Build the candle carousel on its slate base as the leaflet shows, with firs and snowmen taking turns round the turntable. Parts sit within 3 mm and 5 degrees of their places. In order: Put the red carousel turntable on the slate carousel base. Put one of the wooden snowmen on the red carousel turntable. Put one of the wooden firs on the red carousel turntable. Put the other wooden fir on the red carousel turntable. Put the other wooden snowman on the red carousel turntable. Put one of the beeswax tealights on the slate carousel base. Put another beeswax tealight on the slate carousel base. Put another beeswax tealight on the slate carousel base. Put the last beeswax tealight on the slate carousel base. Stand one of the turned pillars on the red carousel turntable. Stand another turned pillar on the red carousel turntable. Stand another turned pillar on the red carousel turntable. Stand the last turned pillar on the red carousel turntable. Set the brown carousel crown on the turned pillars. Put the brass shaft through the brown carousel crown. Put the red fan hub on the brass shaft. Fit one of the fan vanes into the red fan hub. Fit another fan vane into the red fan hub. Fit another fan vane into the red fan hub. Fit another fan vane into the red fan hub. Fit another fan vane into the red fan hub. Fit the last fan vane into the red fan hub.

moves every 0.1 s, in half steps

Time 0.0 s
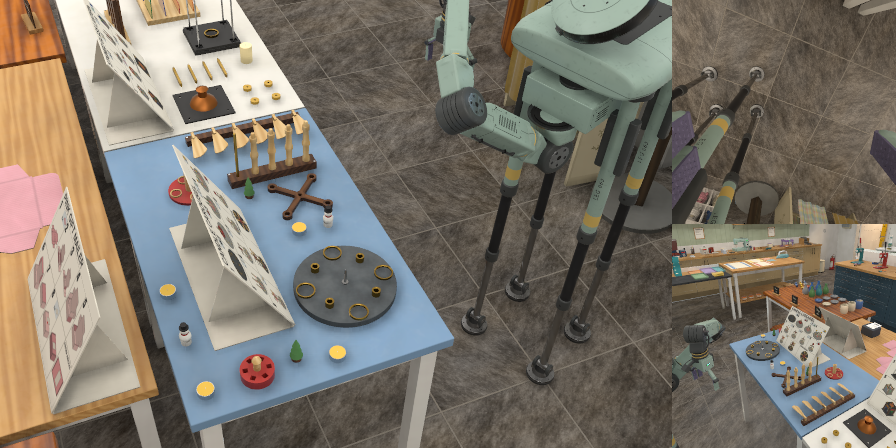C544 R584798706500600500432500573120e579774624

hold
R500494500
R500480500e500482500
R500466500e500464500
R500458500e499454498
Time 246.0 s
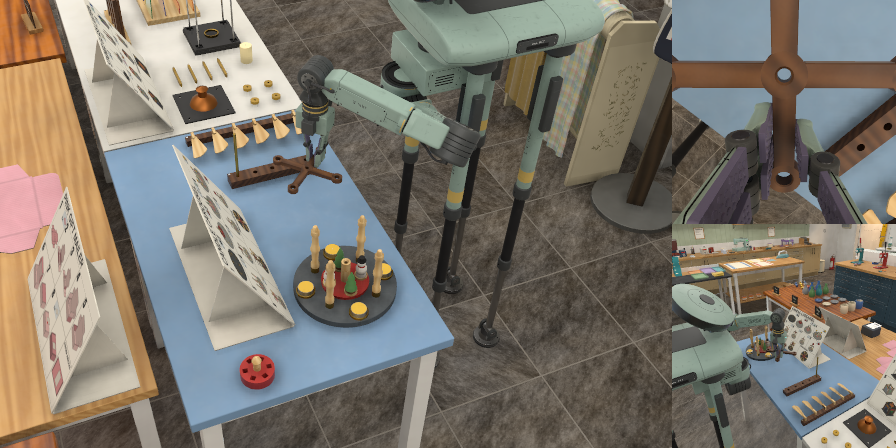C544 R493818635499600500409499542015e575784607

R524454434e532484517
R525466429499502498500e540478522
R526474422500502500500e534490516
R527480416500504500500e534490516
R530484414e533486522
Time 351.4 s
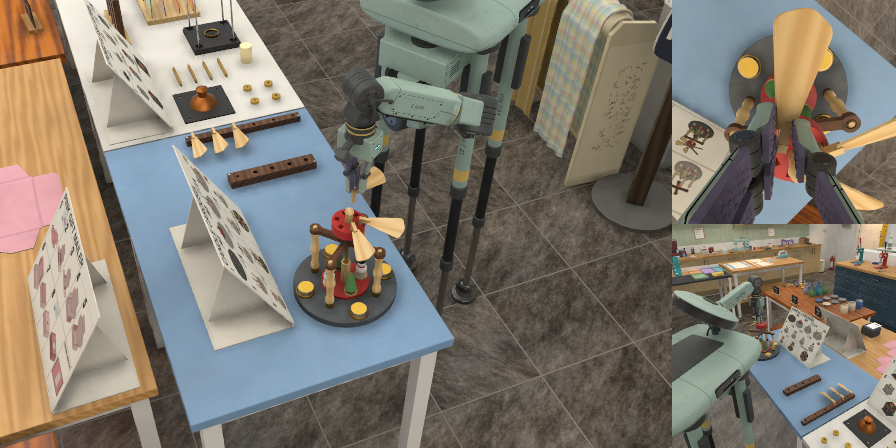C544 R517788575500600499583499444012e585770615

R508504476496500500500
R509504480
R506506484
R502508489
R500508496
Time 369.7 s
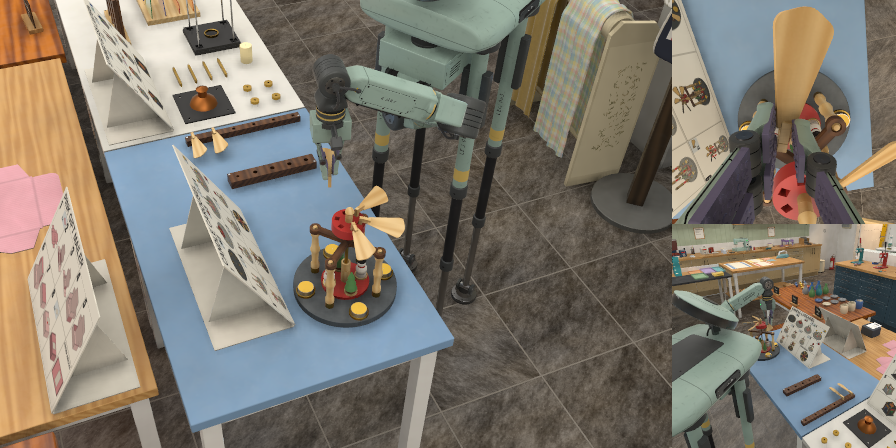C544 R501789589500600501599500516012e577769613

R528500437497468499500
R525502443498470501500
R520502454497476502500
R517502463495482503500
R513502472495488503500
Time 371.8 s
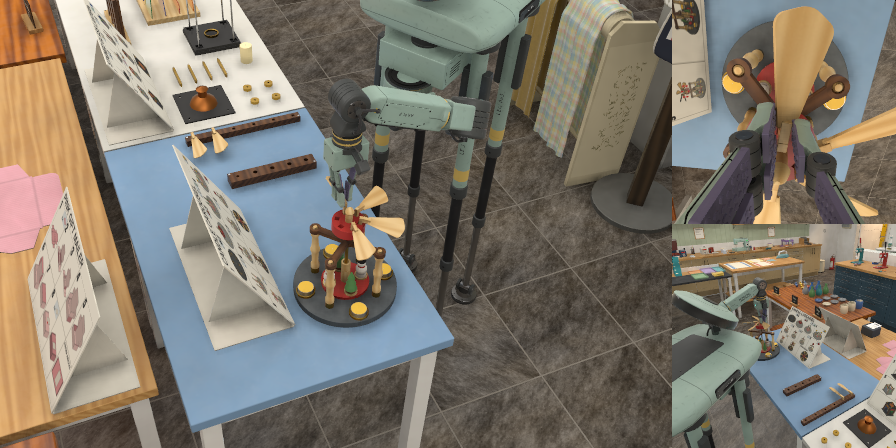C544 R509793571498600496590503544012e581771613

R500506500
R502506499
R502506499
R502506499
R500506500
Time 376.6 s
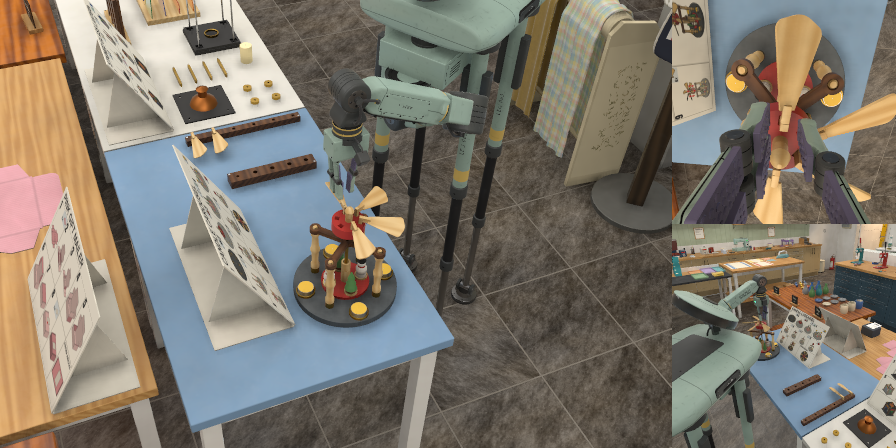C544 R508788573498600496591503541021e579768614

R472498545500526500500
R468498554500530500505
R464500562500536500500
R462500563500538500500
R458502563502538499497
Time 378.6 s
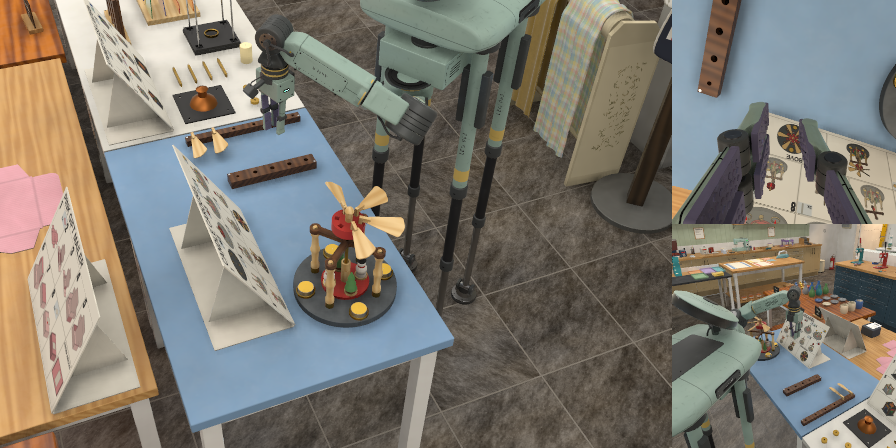C544 R468791634498600500561501421023e548770610

R460504557500538500500
R460504557500538500500e441508505
R462502555500538500500
R461504558500538500500
R460504559500538500500
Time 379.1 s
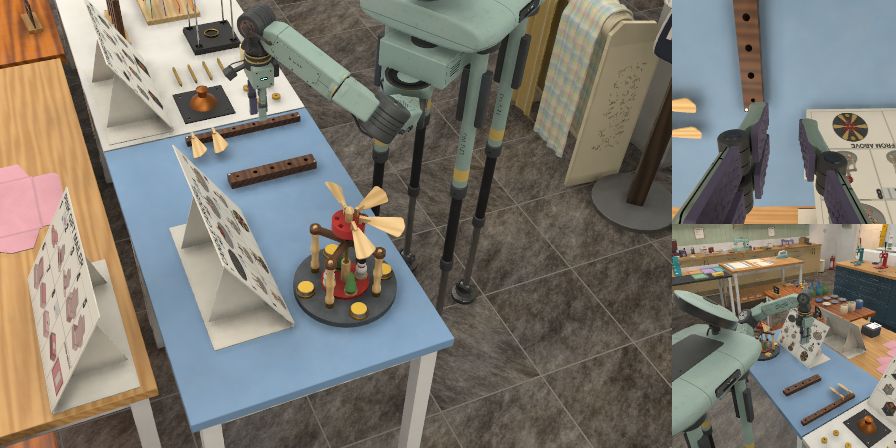C544 R458792649499600500531500405023e533771612

R459504558500538500500
R460504557500536500500
R460508559500538500500
R460510559500538500500
R460512557500538500500
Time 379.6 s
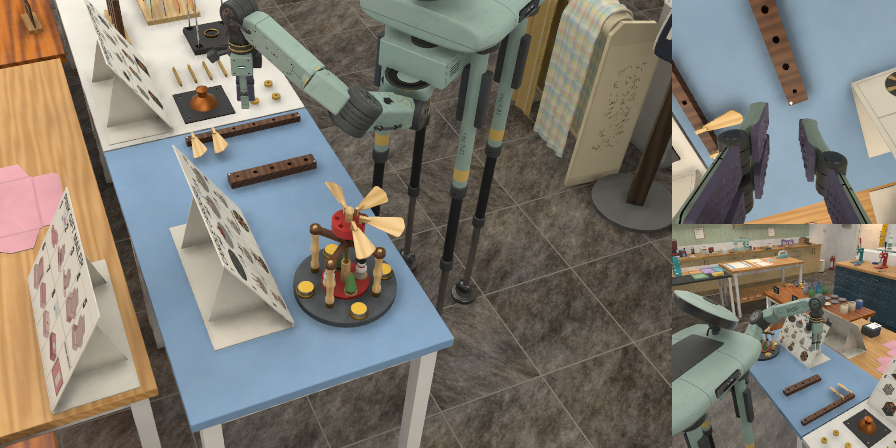C544 R448794664500600500498500400023e517771618

R461520554501538502500
R463534553499538503500
R460546552499538503500
R459550550502538503500
R457554552502538503500
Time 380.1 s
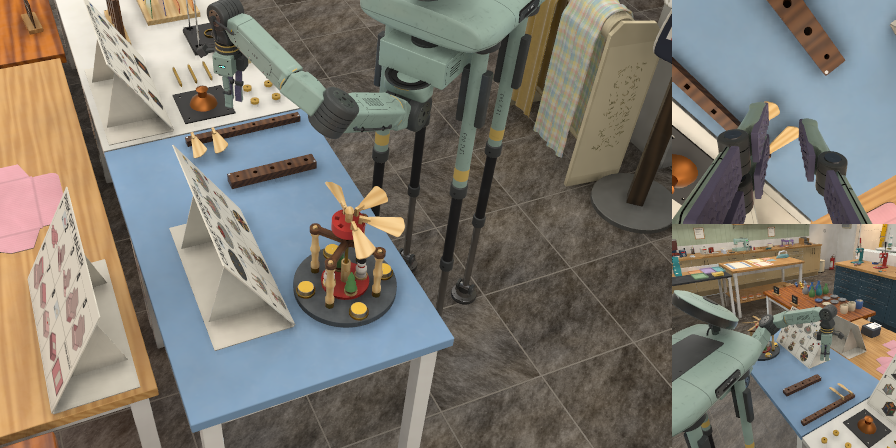C544 R437804678499600501464500407023e504777624

R460554549502538503500
R462556551501538502500
R460554549501538502500e453540523
R462554548502538503500
R460558549502538503500
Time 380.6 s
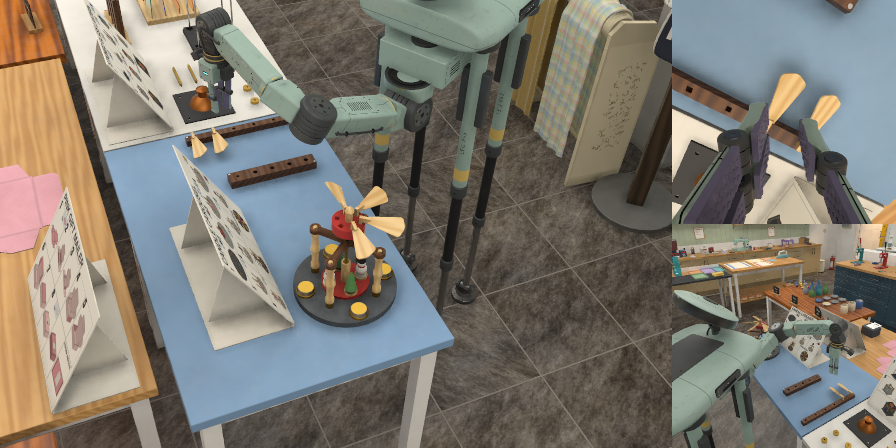C544 R427818691498600502434500425023e492786630

R464556544501534502500
R468554542501532502500
R476552537501528502500
R481554534501524502500
R487548525501516502500
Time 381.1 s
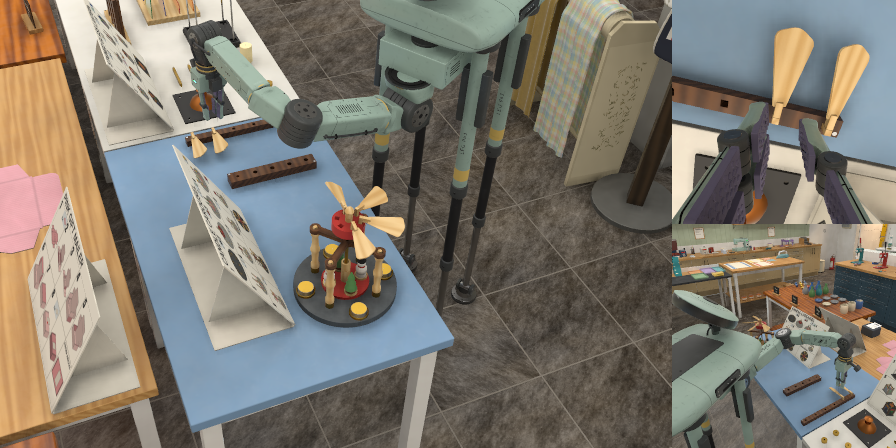C544 R420833701498600503417500444023e484794637

R492542517501510502500
R495534510501506502500
R500528507
R500520504
R500514500
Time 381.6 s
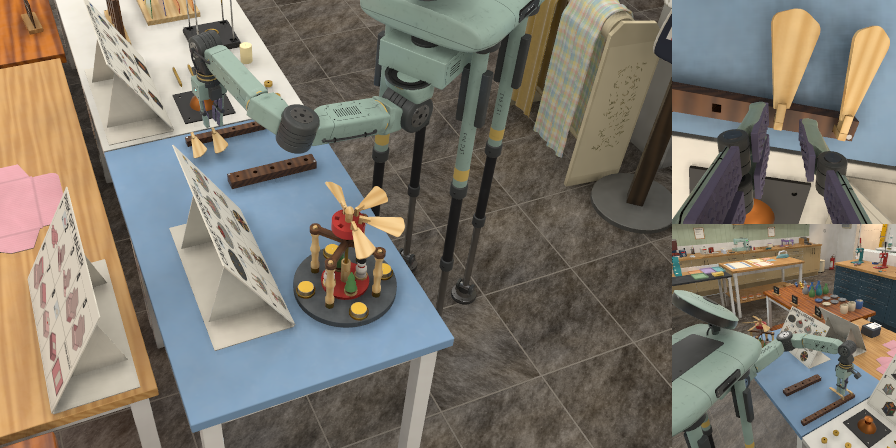C544 R420840703498600504415500447023e482798637

R499508498
R500502500
hold
hold
R500504500
R501508502
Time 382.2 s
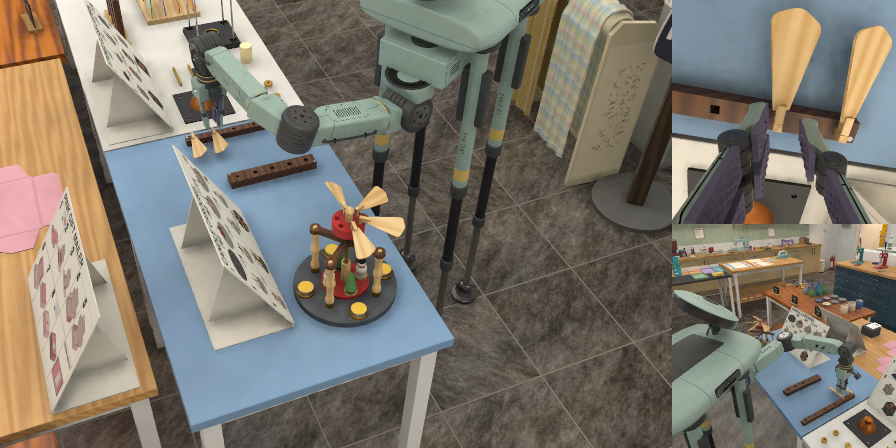C544 R420841703498600504415500447023e482799637

R504512502
R506514501
R506516501
R503516501
R500514500499502498500
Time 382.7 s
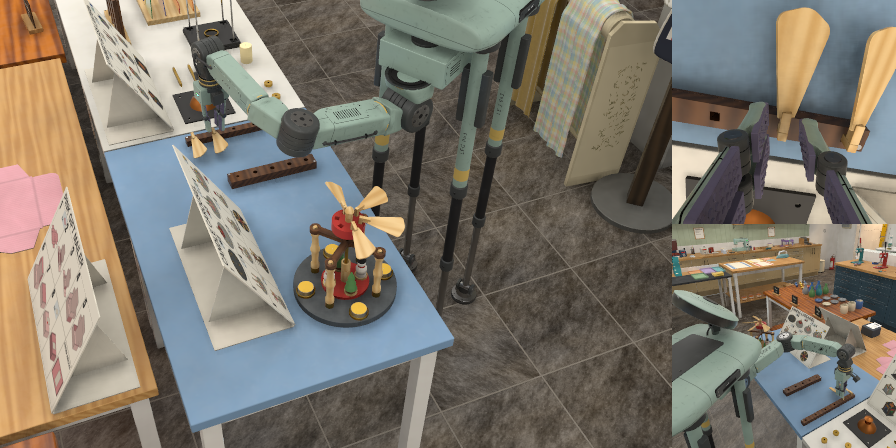C544 R421845704497600504415500447023e482800636

R500512500
R500512500
R500510500
R502506499
R500504500
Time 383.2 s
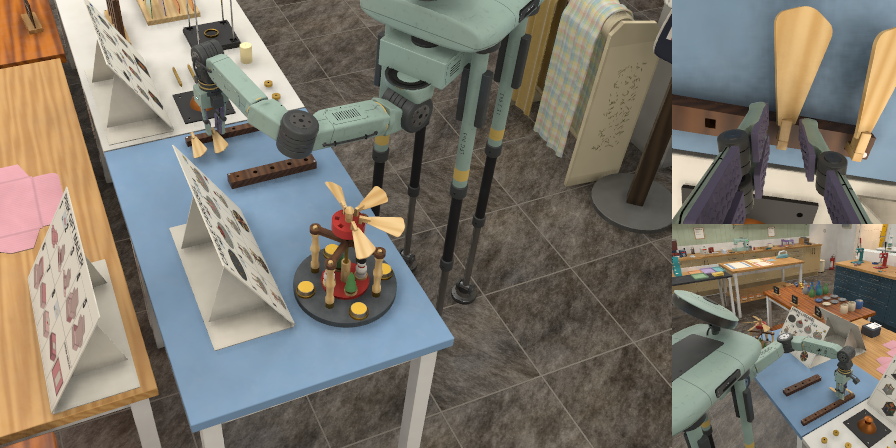C544 R421847704498600503415500448023e482802636

R500502500
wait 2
R500500500
R500502500
hold
R500502500500500500486
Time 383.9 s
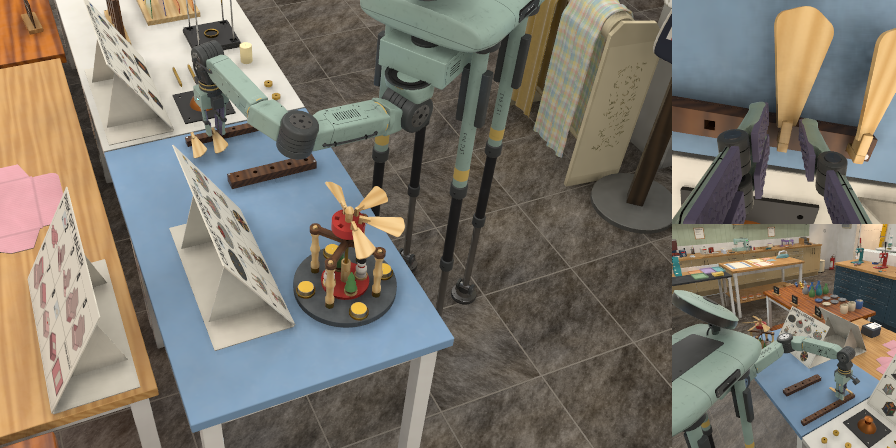C544 R421848704498600503415500448023e482802636

hold
hold
hold
hold
hold
R500500500500500500496
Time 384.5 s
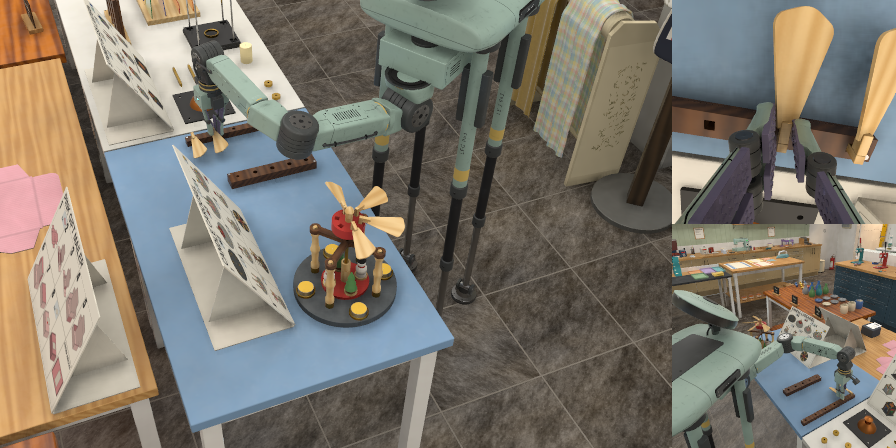C544 R421848704498600503415500448012e482802636

hold
hold
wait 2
R502494499
R501490497
R501484497
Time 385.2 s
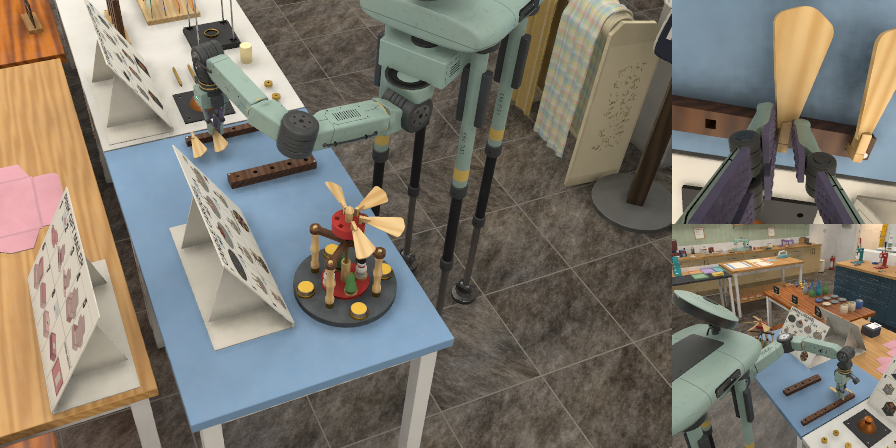C544 R421847704498600504415500448012e482802636

R502480499500498500500
R503478498
R502476496500496500500
R503472493500490500500
R505468492500482500500
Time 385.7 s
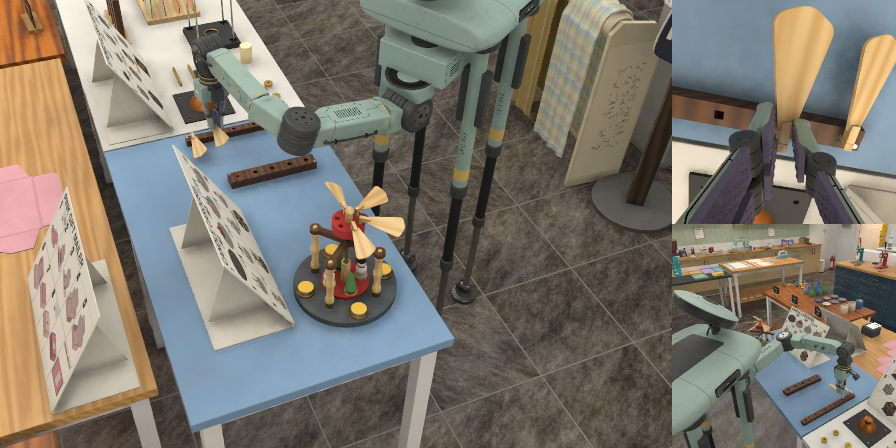C544 R421841703498600504417500444012e483798636

R511464491500474500500
R512460490502468499500
R511458488500464500500
R510460486499462498500e509480496
R511458488499462498500
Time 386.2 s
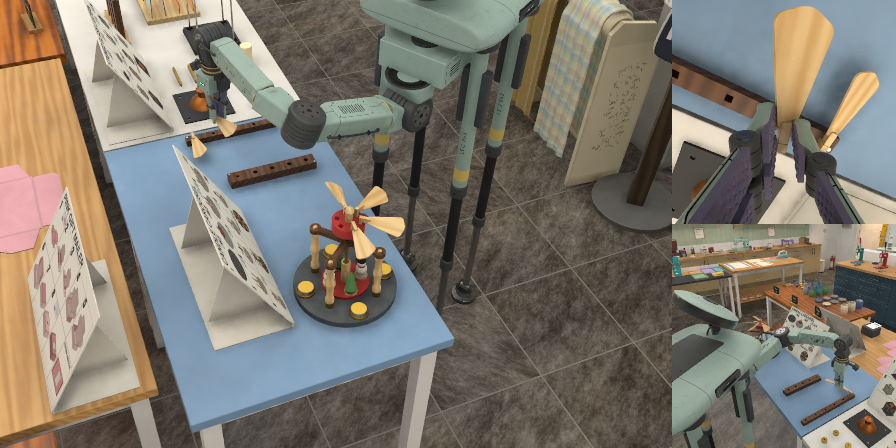C544 R424831700497600503436500423012e486792634

R513460487500464500500
R513460487500464500500
R513460487500464500500
R511464488502466499500
R510468489500470500500
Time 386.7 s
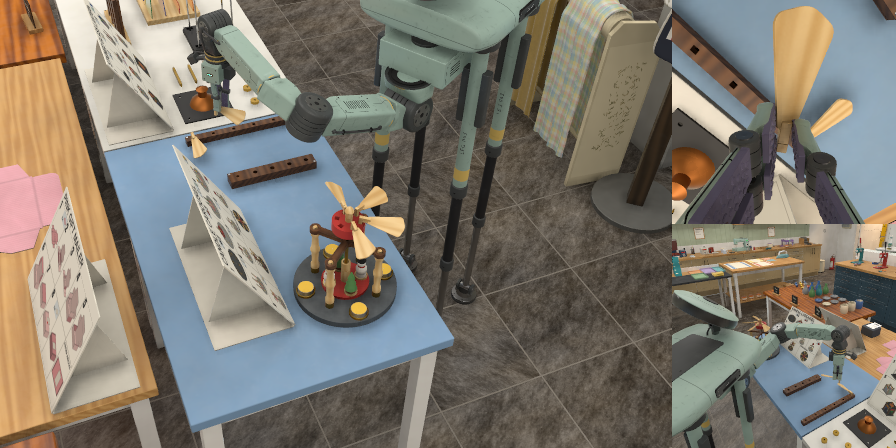C544 R427821696496600502464501407012e490786633

R507474493499478498500
R504480495499484498500
R502490496
hold
hold
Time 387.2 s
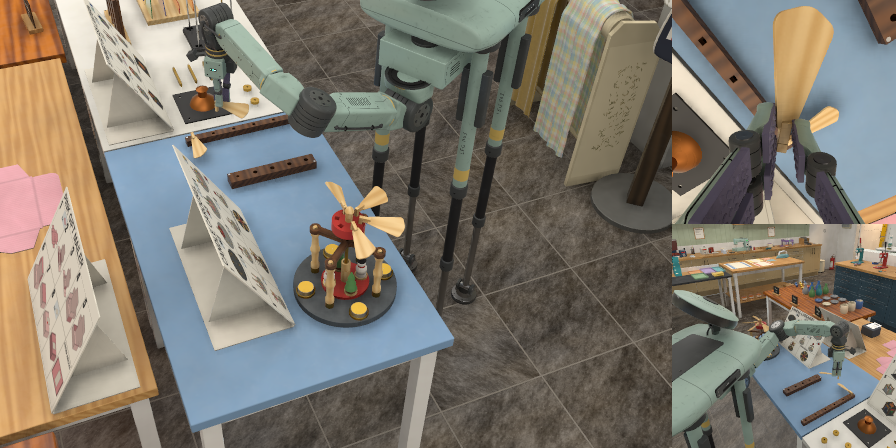C544 R428817695496600502476501403012e491782633

hold
R506492491500490500500
R513484480500482500500
R523476469500472500500
R527472464501468497500
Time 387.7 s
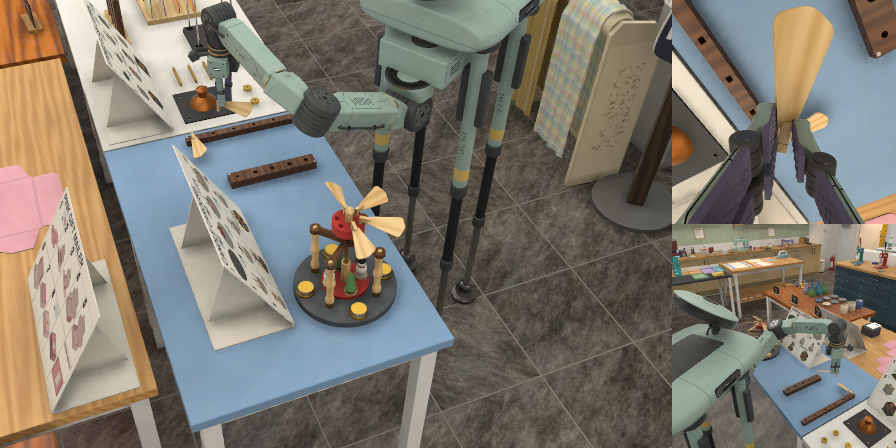C544 R431814692496600501487501401012e495780630

R529468457501462497500
R529466457501462497500
R532466458499462498500
R532464458499462498500
R532464458501460497500
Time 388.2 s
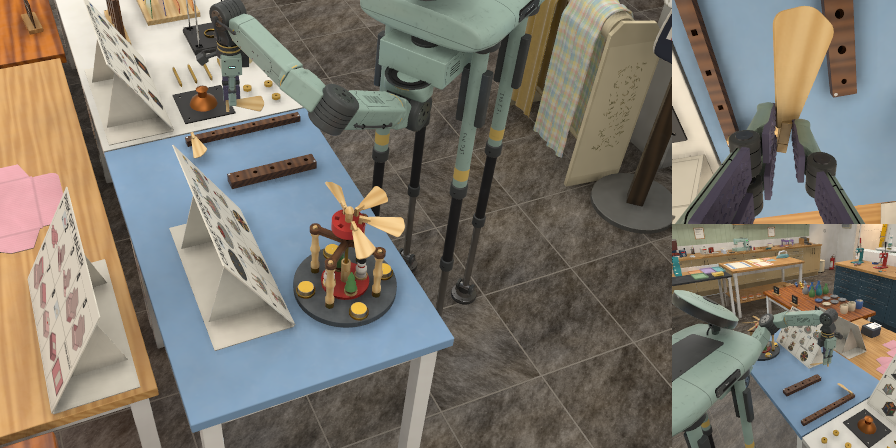C544 R439805681497600500521501402012e505774625

R531464456501460497500
R528466455501460497500
R527468457501462497500
R527468454501462497500e538486489
R529470453501462497500
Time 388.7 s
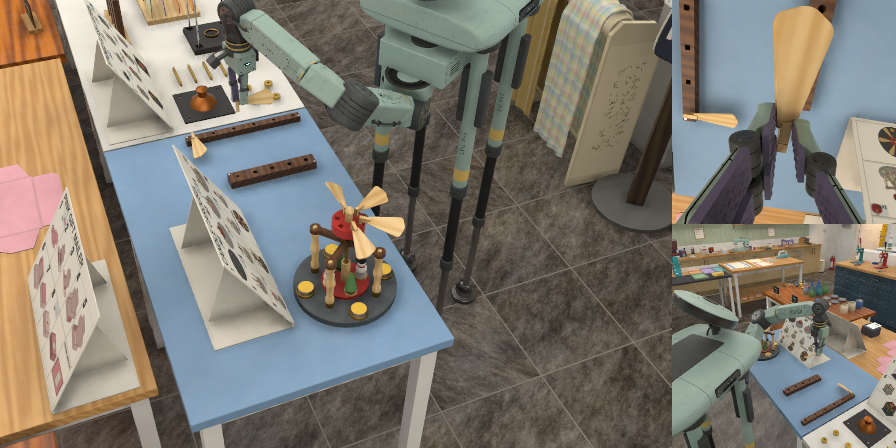C544 R446796669499600501554501416012e516769621

R529474453501462497500
R530478450499460498500
R529486445499460498500
R528492444500462500500
R524496442500462500500
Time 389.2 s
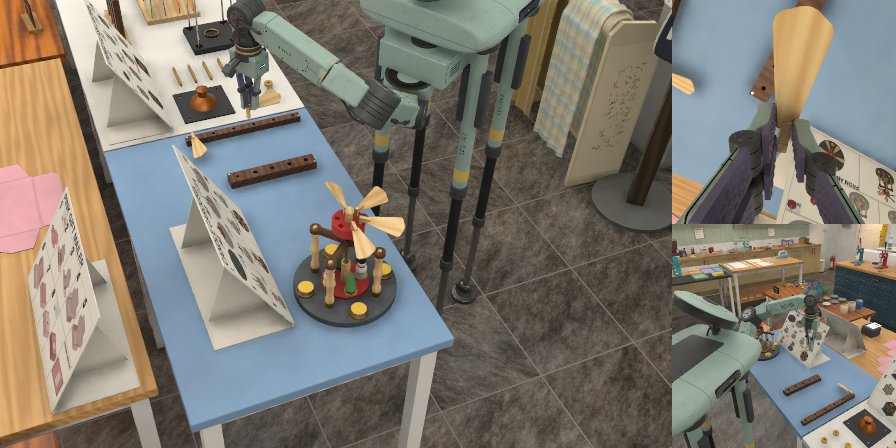C544 R453791657500600501578501437012e529765618

R523498440499462498500
R522500438499460498500
R523500440500460500500e537502488
R523498440500460500500e526520478
R523498440500462500500e522522479
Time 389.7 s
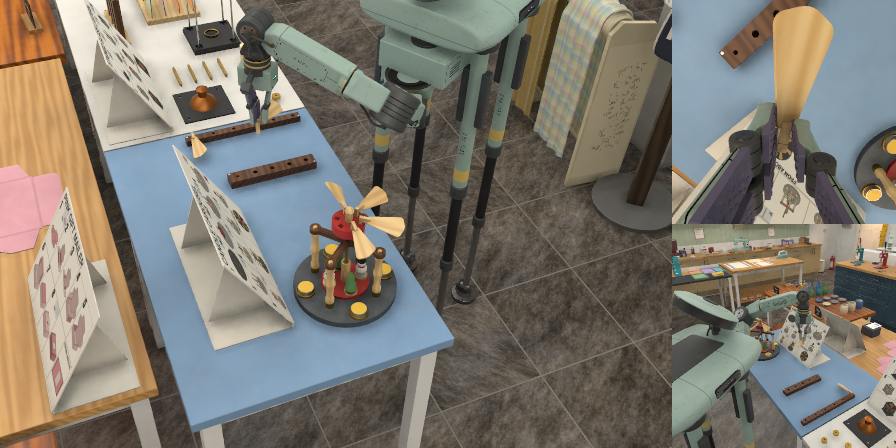C544 R460791640499600501596501472012e539766614

R521498441499462498500e527510487
R522496443499460498500
R524496442500460500500
R524498442500462500500
R526498440500462500500
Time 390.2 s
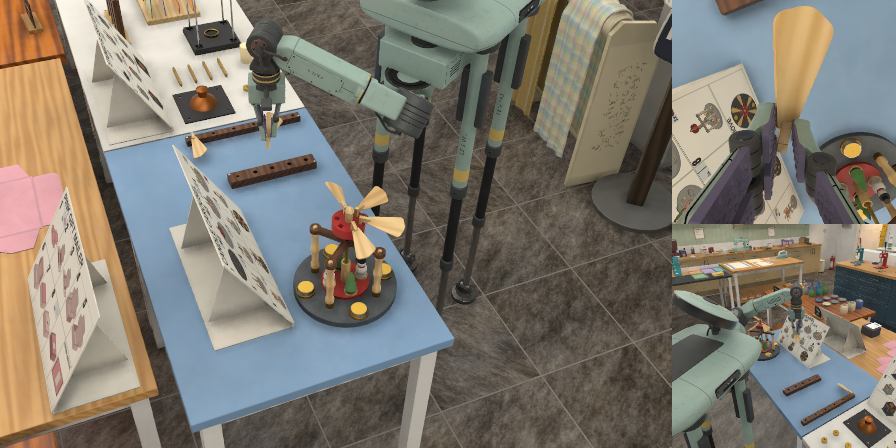C544 R465790626500600501600500503012e547767612

R526498440499460498500
R526498440499460498500
R525496443499462498500
R525496443500462500500
R527498439500460500500
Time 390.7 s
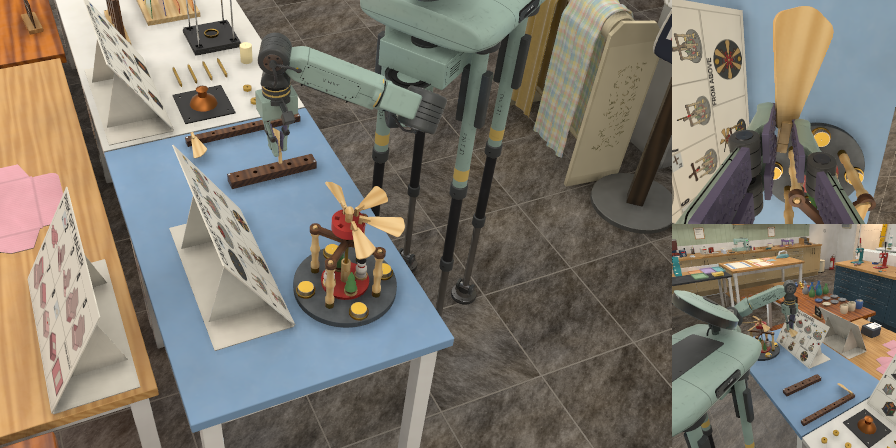C544 R471789611500600501593500537012e555765612

R527498439498460501500
R526498440498460501500
R525500443500462500500e513502499
R527500442499462498500
R529502441499460498500
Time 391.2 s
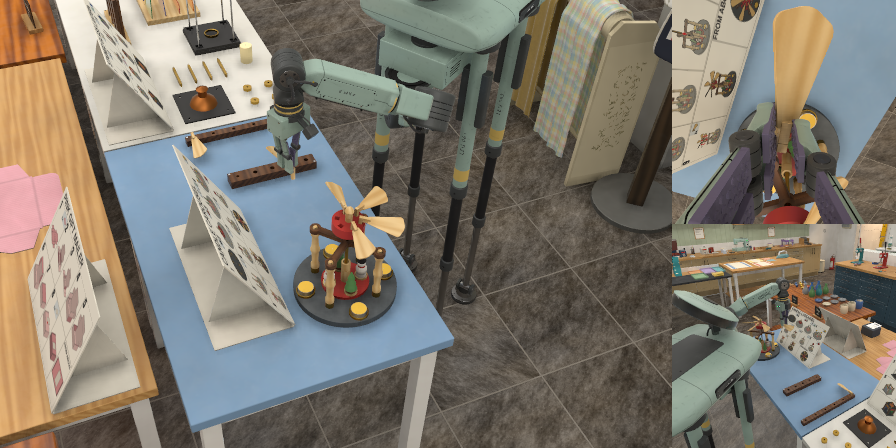C544 R478789595499600501574500567012e559765613

R530500443500460500500
R530502443500462500500
R530502440500462500500
R529500441499462498500
R527498447497462499500
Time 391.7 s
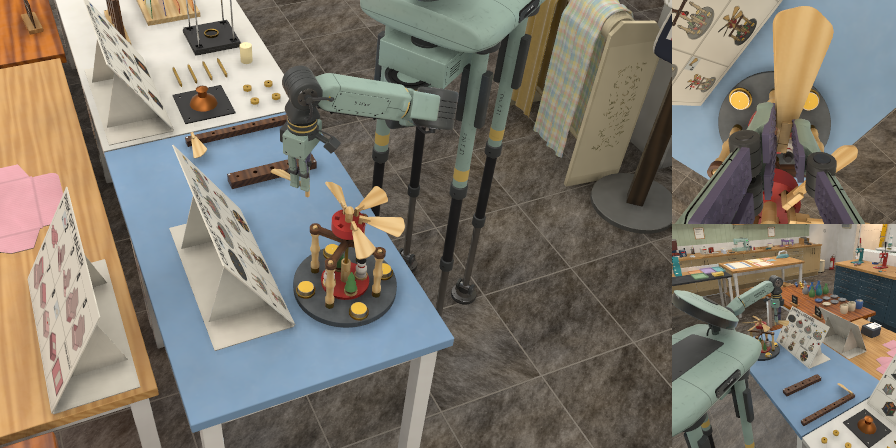C544 R487789578500600501543499590012e562765613

R530498454497466499500e505504497
R532500461497472499500
R533502469499478498500
R531502475497482499500
R534502478497484499500
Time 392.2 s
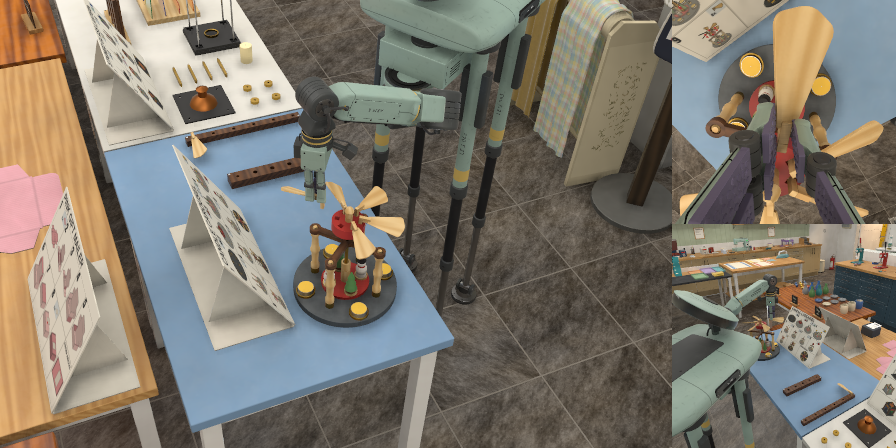C544 R495789568500600499520501598012e564765613

R534502478499484498500
R530502480499486498500
R528502484499488498500
R520506490499490498500
R513508494
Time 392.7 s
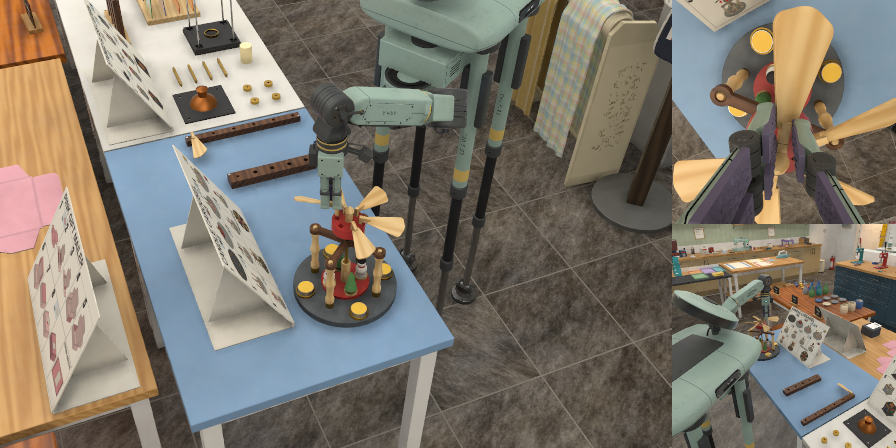C544 R502790564501600498508502600012e568765614

R505508497500498500500
R503506498
hold
R500502500
hold
hold
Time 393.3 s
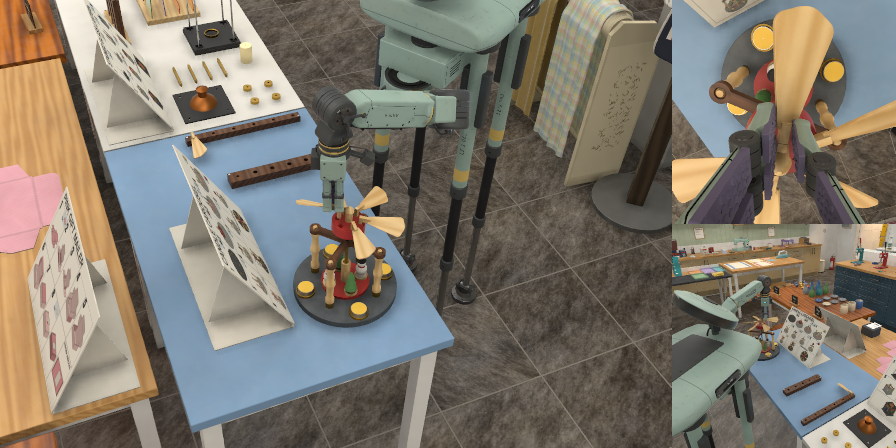C544 R503792563501600498507502600012e570765613

R498500501
hold
R497500502
hold
R497502502497500499500
R498502504
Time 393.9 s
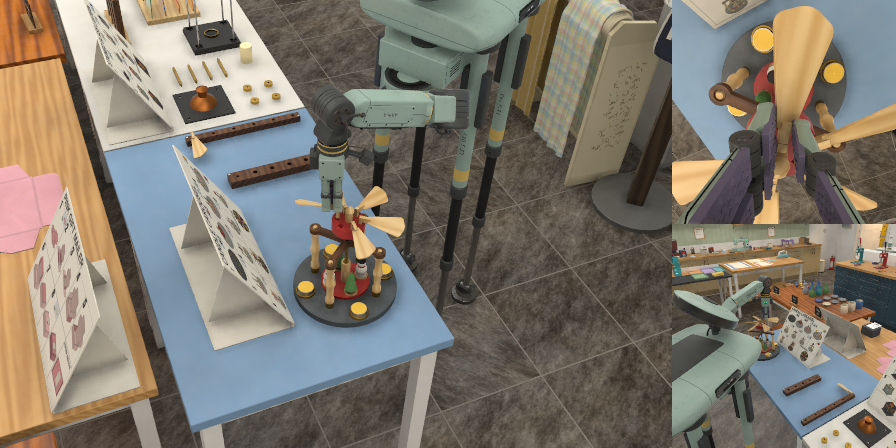C544 R502792564502600498507502600012e569765613

R498502504
R498500501
hold
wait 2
R500502500
R500504500
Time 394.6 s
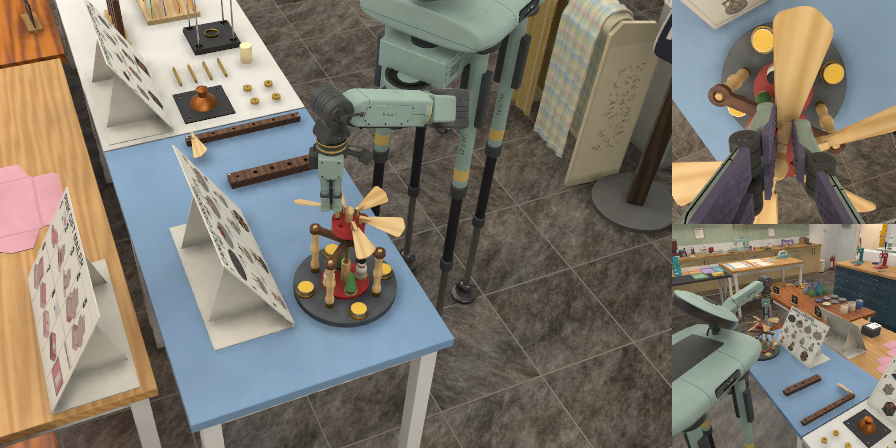C544 R502792564502600497507503600012e570765614

R500506500
R500508500
R500508500
R499508498
R499508498
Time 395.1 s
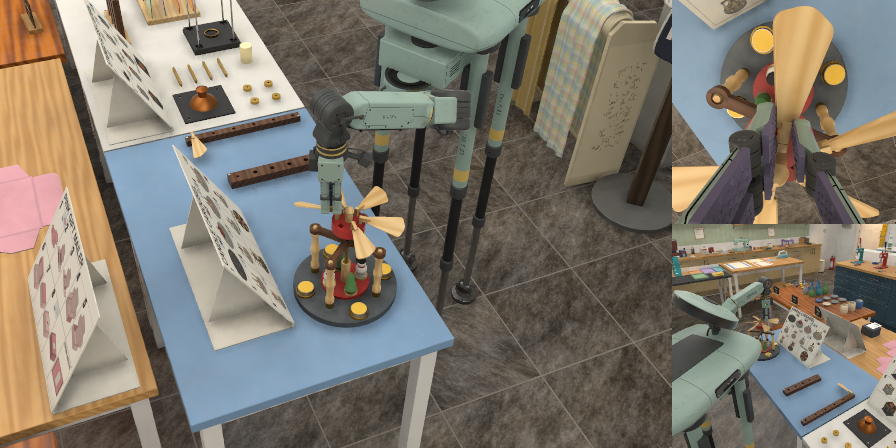C544 R502794564502600497507503600012e570766613

R500508500
R502506499
R502506499503500501500
hold
R498504501
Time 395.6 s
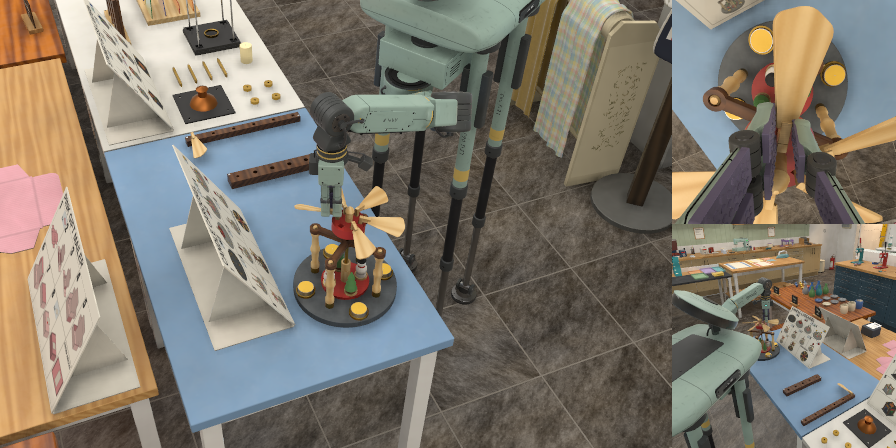C544 R502796564502600498507501600012e571767613

R498504501
hold
R500504500
hold
R501504502
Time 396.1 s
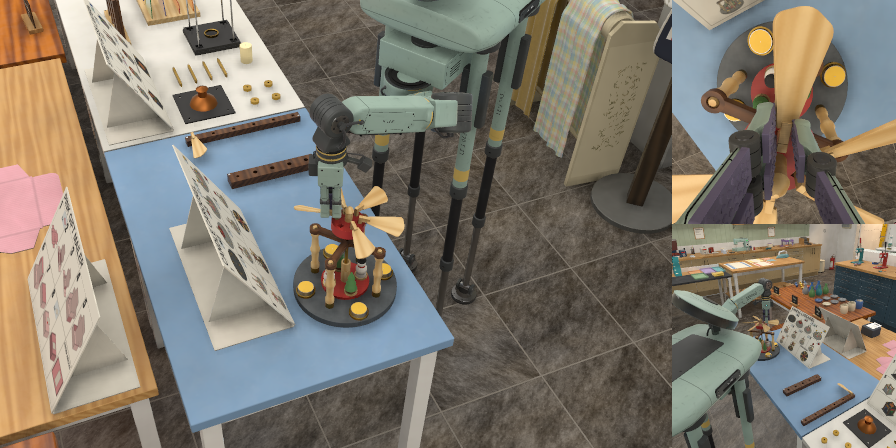C544 R502797564502600498507501600012e571767613

hold
R502502499
R501502497
R500504500
hold
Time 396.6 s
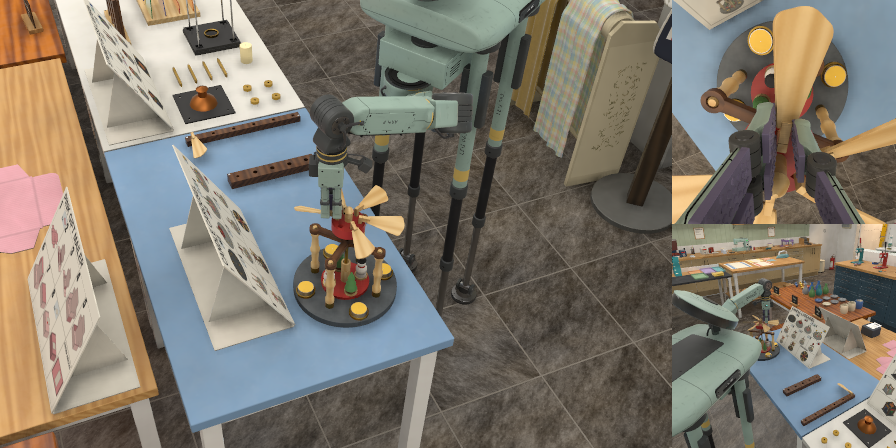C544 R502797564502600498507502600012e571767613

R500500500
hold
hold
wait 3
R500500500500500500514
R500500500500500500509
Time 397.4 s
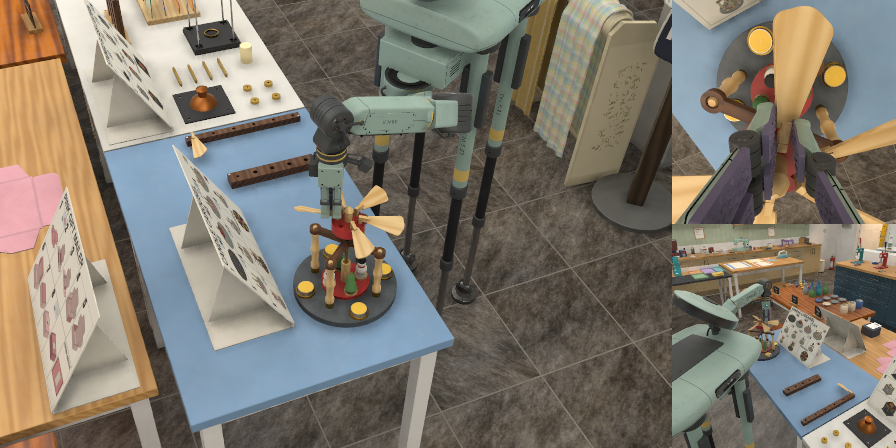C544 R502797564502600498507501600012e571767613

hold
hold
hold
R500496500
R498492501
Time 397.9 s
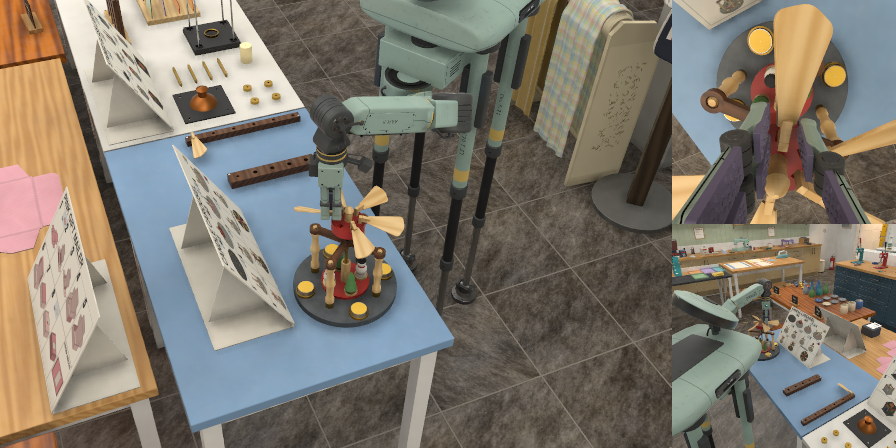C544 R502797564502600498507501600021e571767613

R498484501
R500478500
R500476500
R500474500
R499476498
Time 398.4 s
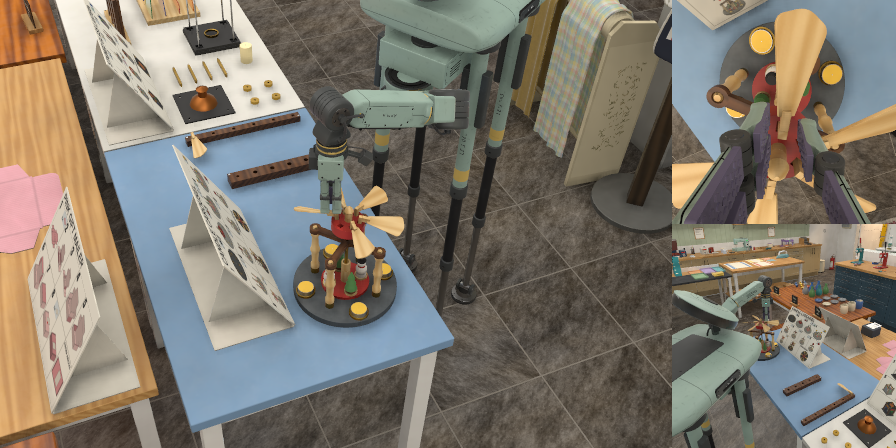C544 R502791564502600498507501600021e569765614

R502478499e489500498
R502484499e492504495
R500488500e493502497
R499494498
hold
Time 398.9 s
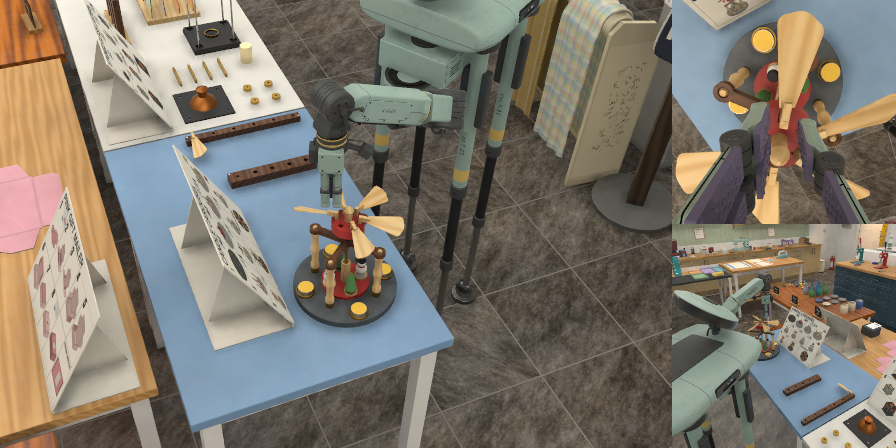C544 R502787564501600498507501600021e567765613

hold
R493500512500512500500
R485498524500522500500
R477498539501532502500
R475498547501538502505
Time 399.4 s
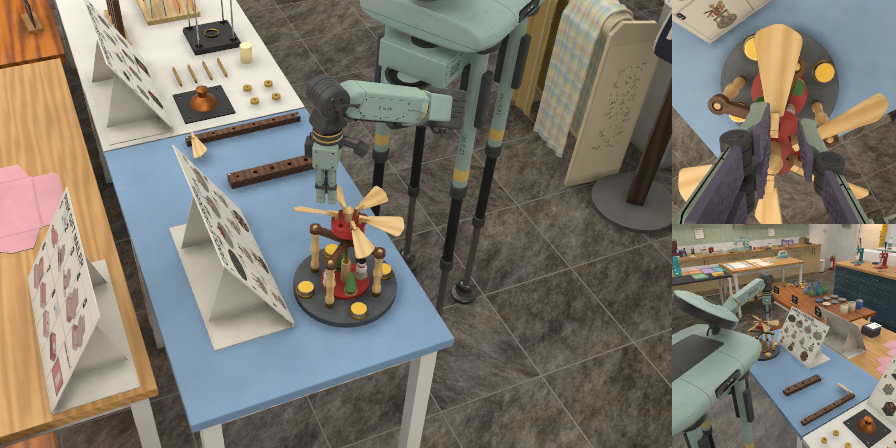C544 R500787567501600498517501599021e567765613

R472500552503540501500
R465500556503540501500
R461500558502540499497
R463500560502540499500
R464500559502540499500
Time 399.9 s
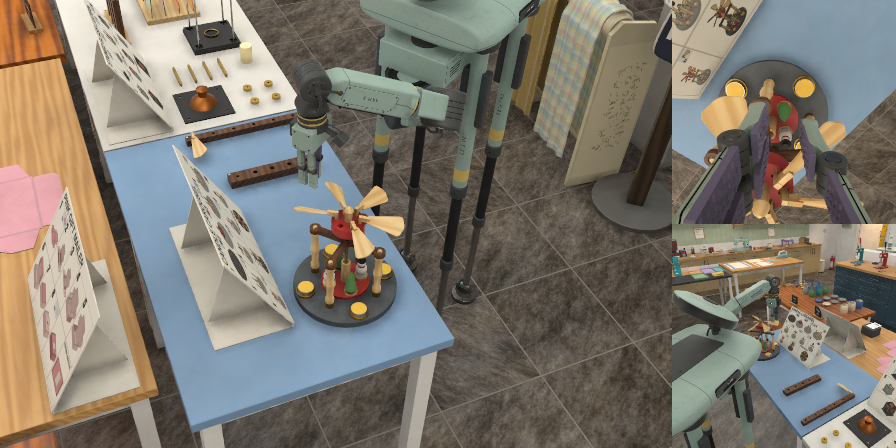C544 R491787583501600499554500584023e566765613

R464500559501542502500
R463500557501540502500
R464502559500540500500e477508491
R464502559502540499500
R464502559502540499500
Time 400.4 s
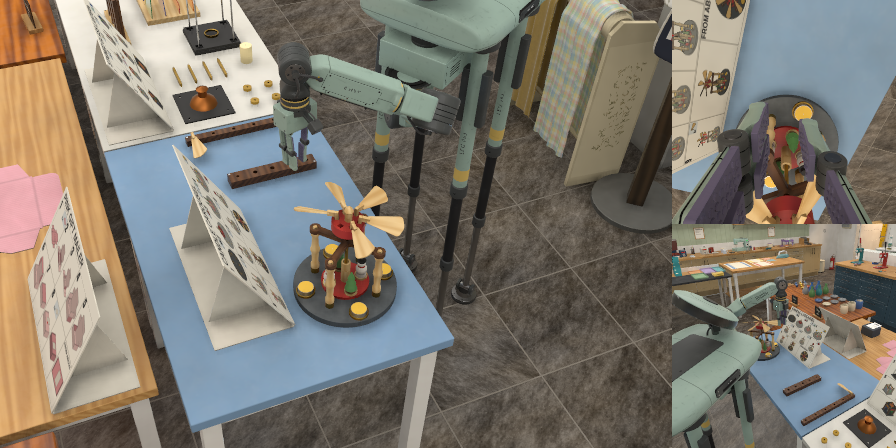C544 R481787598501600499581500559023e561766612

R463504557501540502500
R463504557501540502500
R463504560502542499500
R463504560502540499500
R460506559500540500500
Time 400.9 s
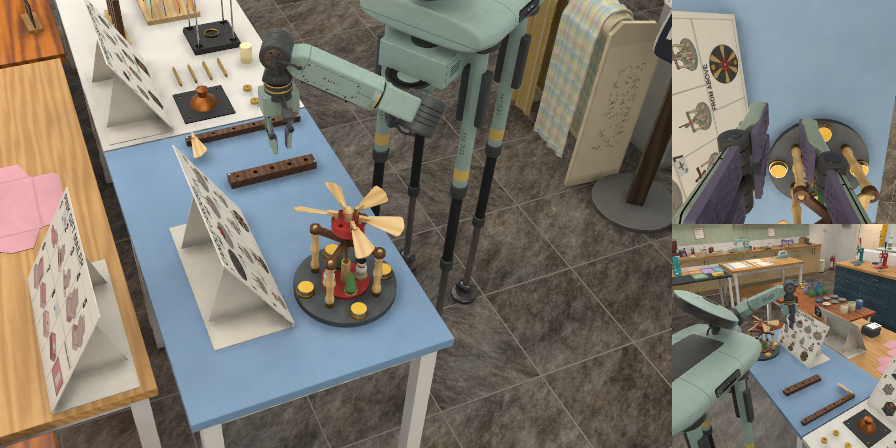C544 R472788614501600500597499526023e552767611

R458508556500540500500
R458506556500540500500
R460506557501540502500
R462506555501540502500e452512500
R462506555502540499500
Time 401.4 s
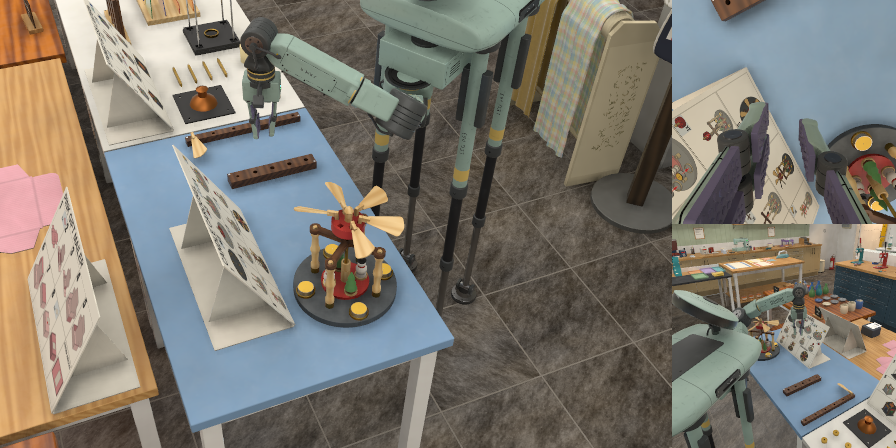C544 R461790628500600499600500490023e541768612

R460506557502542499500
R462506555500540500500
R460506557501540502500
R459506558501540502500
R459508558500540500500
